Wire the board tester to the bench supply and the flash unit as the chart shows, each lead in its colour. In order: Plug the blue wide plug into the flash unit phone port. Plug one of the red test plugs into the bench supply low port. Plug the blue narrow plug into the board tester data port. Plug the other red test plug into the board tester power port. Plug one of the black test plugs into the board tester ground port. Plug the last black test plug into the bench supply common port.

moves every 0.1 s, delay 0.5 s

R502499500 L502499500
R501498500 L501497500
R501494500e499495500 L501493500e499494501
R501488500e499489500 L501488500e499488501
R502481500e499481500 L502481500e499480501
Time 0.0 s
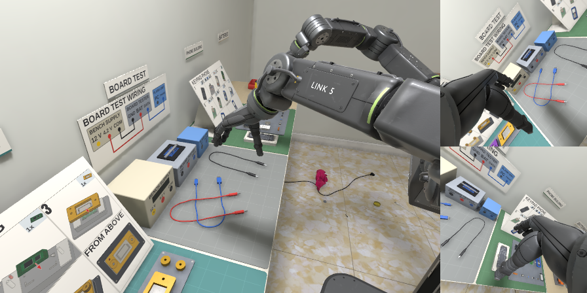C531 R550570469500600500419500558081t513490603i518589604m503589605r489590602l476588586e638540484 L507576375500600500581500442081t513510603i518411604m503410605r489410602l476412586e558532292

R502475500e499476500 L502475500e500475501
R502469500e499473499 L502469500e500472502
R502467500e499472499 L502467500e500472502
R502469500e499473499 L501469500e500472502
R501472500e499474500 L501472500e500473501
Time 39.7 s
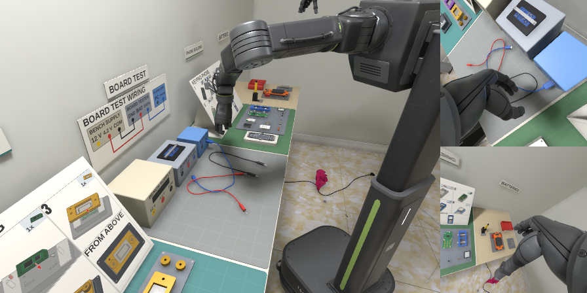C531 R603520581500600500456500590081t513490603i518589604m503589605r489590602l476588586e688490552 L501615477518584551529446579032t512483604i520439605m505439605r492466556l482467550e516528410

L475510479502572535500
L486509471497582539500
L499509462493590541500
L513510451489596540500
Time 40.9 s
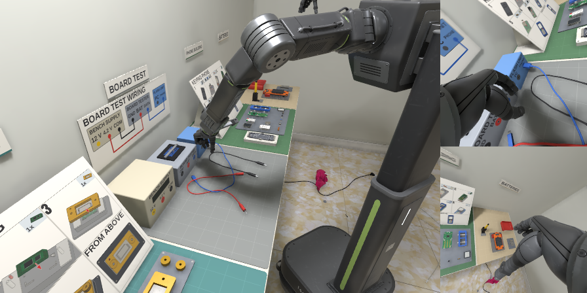C531 R603520581500600500456500590081t513490603i518589604m503589605r489590602l476588586e688490552 L488627451505600505538503407032t512483604i520439605m505439605r492466556l482467550e524524395

L525484447497536491500
L516488465498523493500
L509493482
hold
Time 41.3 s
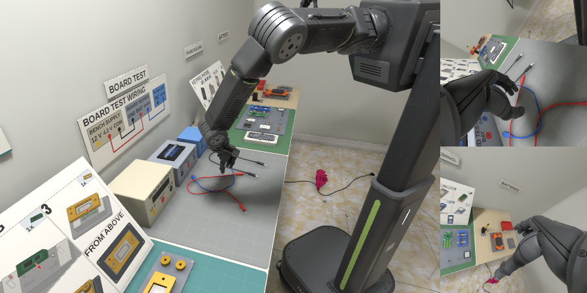C531 R603520581500600500456500590081t513490603i518589604m503589605r489590602l476588586e688490552 L504627420489599500439493421032t512483604i520439605m505439605r492466556l482467550e527518391

hold
hold
hold
Lt501503501i500496501m500504498
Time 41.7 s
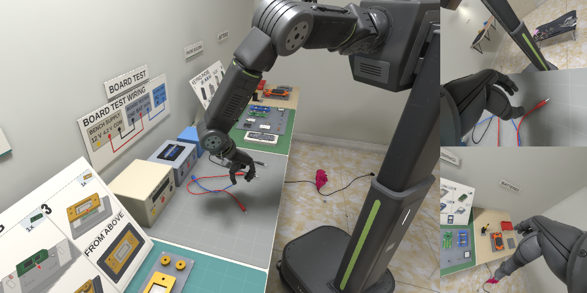C531 R603520581500600500456500590081t513490603i518589604m503589605r489590602l476588586e688490552 L513622400498600501409498459032t512483604i520439605m505439605r492466556l482467550e528515390

Lt500511502i498487502m499514489
Lt500520501i496479501m499524473
Lt500523498i495480498m500519465
Lt501517497i495485497m501510470
hold
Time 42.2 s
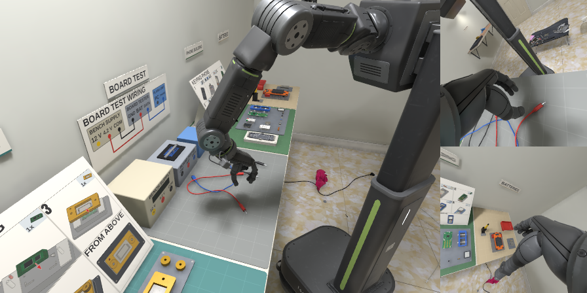C531 R603520581500600500456500590081t513490603i518589604m503589605r489590602l476588586e688490552 L513622399500600500407500463032t512483604i520439605m505439605r492466556l482467550e528515390

Lt500504499m500500493
Lm500500498
hold
L501500499t500497501i500502500
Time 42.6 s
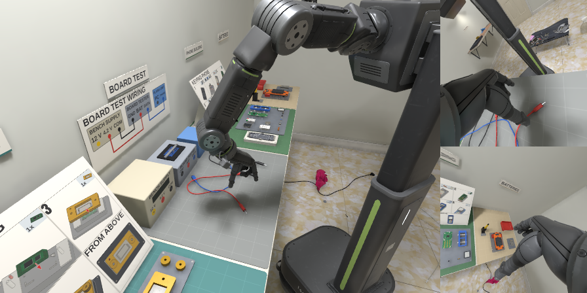C531 R603520581500600500456500590081t513490603i518589604m503589605r489590602l476588586e688490552 L513622399500600500407500463052t512504605i515416606m505463573r492466556l482467550e528515390

L501503499
L501507499i499503501
L501511500t500495501i499503499
L501514499499501499500t500494499i500505495
L502516499t500491495i500509490
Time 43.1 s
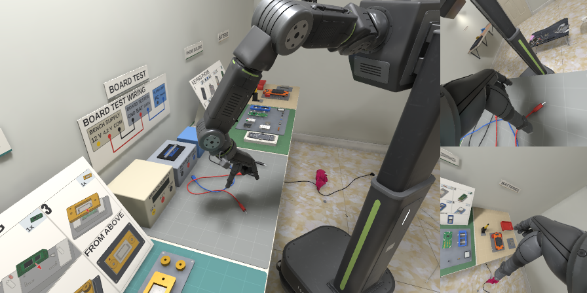C531 R603520581500600500456500590081t513490603i518589604m503589605r489590602l476588586e688490552 L514622399500600500407500463060t512510603i513413604m505463563r492466556l482467550e528515390

L502517499t500489488i500504492
L502518499t500489487i500507490
L502519499t501489491i501510494
L502519498500500500500t501489495i501511495
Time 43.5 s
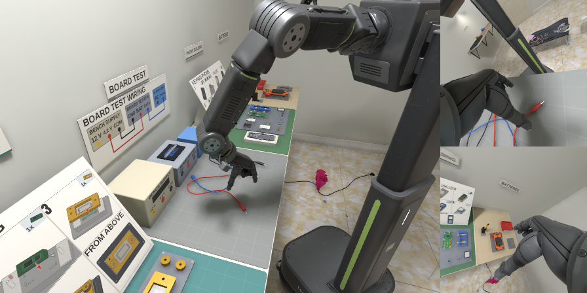C531 R603520581500600500456500590081t513490603i518589604m503589605r489590602l476588586e688490552 L513624398500600500407500463052t513505605i512419606m505463563r492466556l482467550e527516391

L501519498t501490499i501509499
L501518498500501500500t501490499
L501516499i501505500
L502513500t500499500i500501500
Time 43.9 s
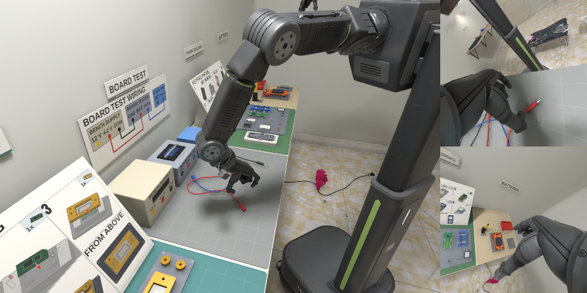C531 R603520581500600500456500590081t513490603i518589604m503589605r489590602l476588586e688490552 L514631398501600500407501463033t513492593i513430594m505463563r492466556l482467550e524521395

L502510500499500500500t499501499i501506498m500500499r500500499l500500499
L502506500t499503500i500503500m500500499r500499500
Lt500499500i500501500m500501500
L501500499500500500500t501492498i501507498m500500499r500500499l500500499
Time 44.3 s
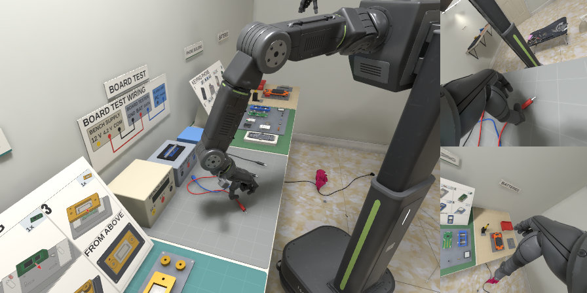C531 R603520581500600500456500590081t513490603i518589604m503589605r489590602l476588586e688490552 L514637398502600500407501464015t514479591i514440592m505463563r492466556l482467550e521527399

Lt501498500i500500501m500500501r500501500l500500501
Lt501497499i501504499m500499500l500501500
Lt500502501i499496501m500500501r500500501l500500501
hold
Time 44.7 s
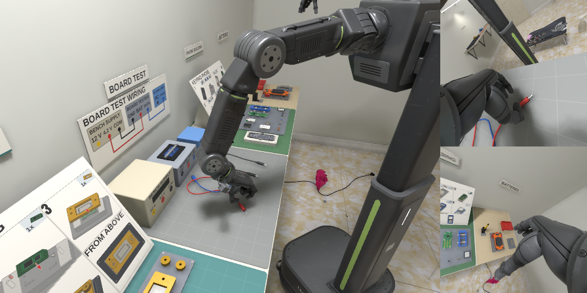C531 R603520581500600500456500590081t513490603i518589604m503589605r489590602l476588586e688490552 L514641398502600499407501464013t514480590i514445591m505463562r492466555l482467550e520531402

hold
hold
hold
hold
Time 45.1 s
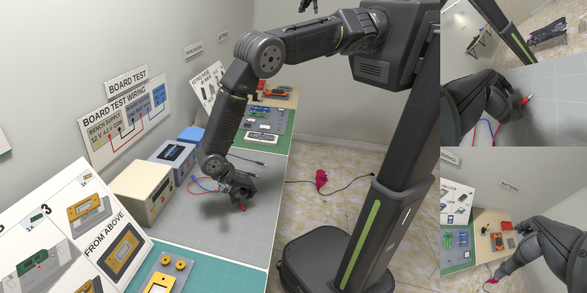C531 R603520581500600500456500590081t513490603i518589604m503589605r489590602l476588586e688490552 L514641398502600499407501464008t515475590i515447591m505463562r492467555l482467550e520531403

L502500501
L501501503
L501502504500499501500
L500504504501498501500
L501505504
L501505503
L501505502500499501500
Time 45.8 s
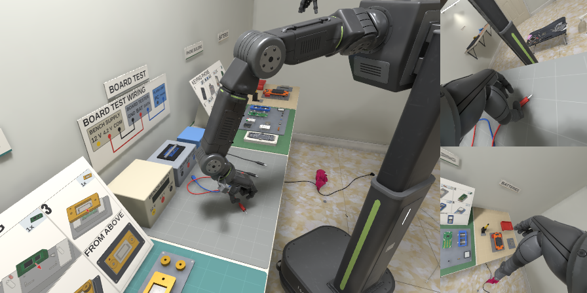C531 R603520581500600500456500590081t513490603i518589604m503589605r489590602l476588586e688490552 L514641398502600499407501464010t514477590i514444591m505464562r492466556l482467550e520531403

L500506501500498501500
L501506501
L501506500
L501506500
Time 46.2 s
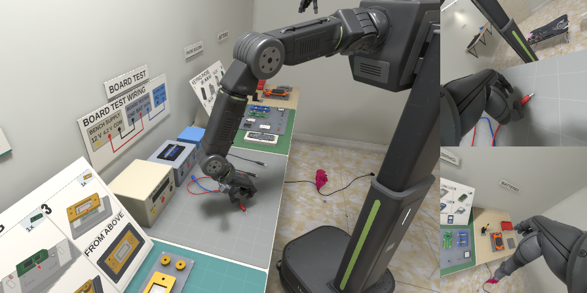C531 R603520581500600500456500590081t513490603i518589604m503589605r489590602l476588586e688490552 L514642399501600500407501463010t514477590i514444591m505464562r492466556l482467550e520533403

L501507499500500501500e500508501
L501507500
L501506500
L501506500
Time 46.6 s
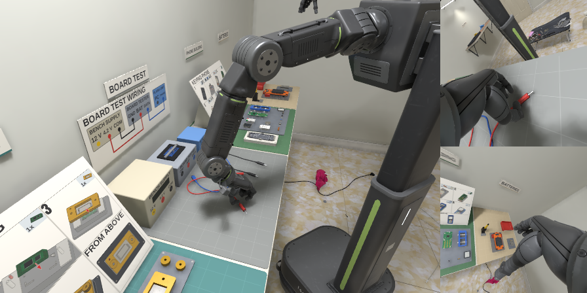C531 R603520581500600500456500590081t513490603i518589604m503589605r489590602l476588586e688490552 L514645400501600500408501461010t514477590i514444591m505464562r492466556l482467550e519535405

L501506499
L501505499
hold
L502501500
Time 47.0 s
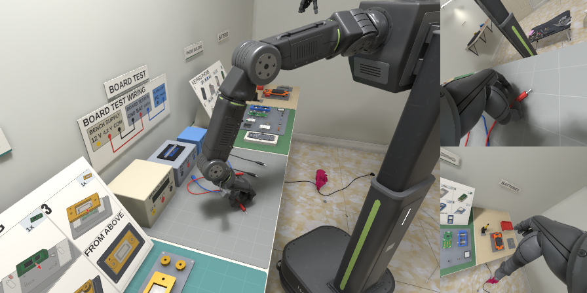C531 R603520581500600500456500590081t513490603i518589604m503589605r489590602l476588586e688490552 L514647400500600500408500461010t514477590i514444591m505464562r492466556l482467550e519537406

hold
L502501500
hold
L501501499
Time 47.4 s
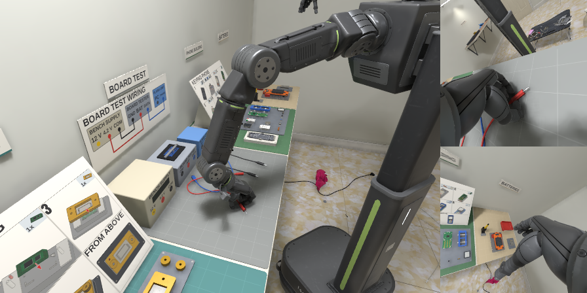C531 R603520581500600500456500590081t513490603i518589604m503589605r489590602l476588586e688491552 L513649400500600500408500461010t514477590i514444591m505464562r492466556l482467550e519539407

hold
L501501499
Li500501500
L501499499i500501501
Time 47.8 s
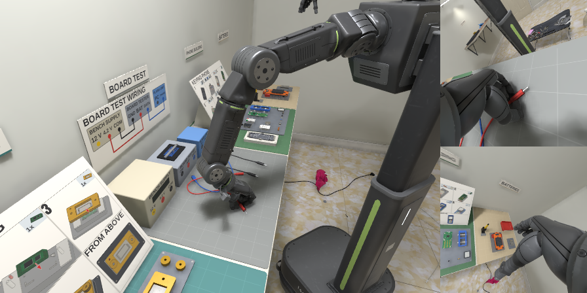C531 R603520581500600500456500590081t513490603i518589604m503589605r489590602l476588586e688491552 L514650400500600500408500461010t514477590i514444591m505464562r492466556l482467550e519540407

hold
hold
L501500500
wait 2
Li500501500
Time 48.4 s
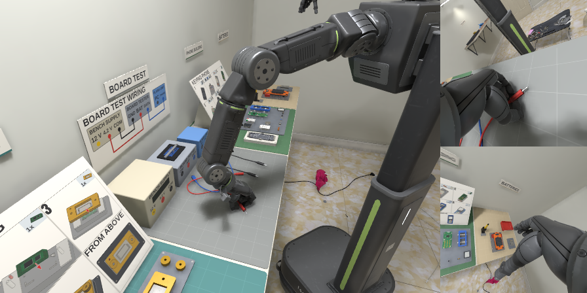C531 R603520581500600500456500590081t513490603i518589604m503589605r489590602l476588586e688490552 L514650400500600500408500461010t514477590i514444591m505464562r492466556l482467550e519540408

Lt500495500i500505500
hold
Li500505500
Li500505500
Lt500499500i500505500
Lt500503500i500500501
Lt500500499i500501499m500500499r500500499l500500499
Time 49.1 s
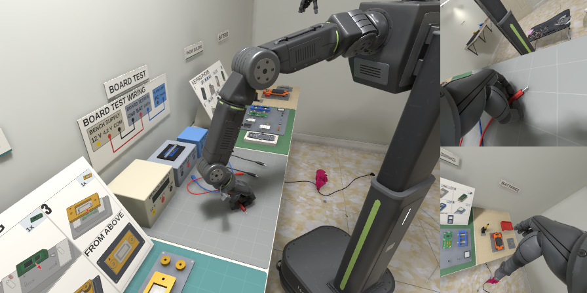C531 R603520581500600500456500590081t513490603i518589604m503589605r489590602l476588586e688491552 L514650400500600500408500461007t514475590i515447591m505464562r492466556l482467550e519540407

Lt501497498i501503498m500500497r500500497l500500498
Ll501500498
L501500500t501495498i501505498m500500497l501500498
Lm500500497r500500498l501500498
